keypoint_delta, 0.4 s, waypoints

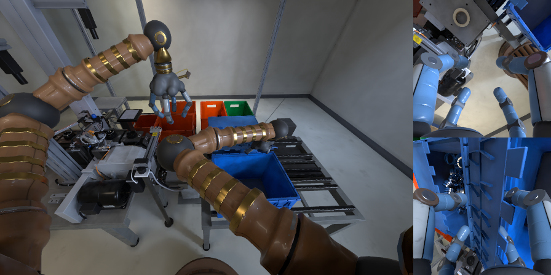R 278 589 604, -3 83 56, -68 39 -62, 81, tips 0 -50 179, 50 0 179, 0 51 179, -50 0 179. L -152 339 537, 0 100 0, 100 0 4, 76, tips 0 48 179, 47 0 179, 0 -47 179, -47 0 179. Camera 922, 0 67 75, 100 0 0

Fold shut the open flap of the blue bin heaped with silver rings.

R518463556498517483505505482t500500500i500500500m500499500r500500500 L501500501504501500495500499t500500500i500500500m500500500r500500500
